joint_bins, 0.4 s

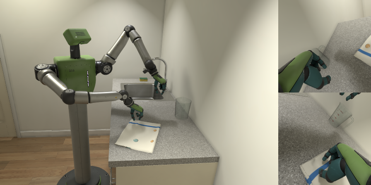R joints 76 -13 -90 67 73 -50 6, 461 302 39, 0 1 -100, 25 97 1, 14, tips 14 27 124, 16 67 126, 6 44 74, -10 40 66, -21 39 59. L joints -5 147 -30 119 87 -15 70, 432 510 197, 1 1 -100, -88 -47 -1, 13, tips 15 -27 124, 15 -66 125, 6 -43 74, -10 -40 66, -21 -39 60. Camera 1493 -336 701, -79 50 -36, 52 86 4

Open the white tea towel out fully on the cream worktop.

121 127 123 126 123 134 127 34 129 129 128 128 128 128 128 128 128 128 128 128 128 128 128 128 128 128 128 128 128 128 33 128 128 128 128 128 128 128 128 128 128 128 128 128 128 128
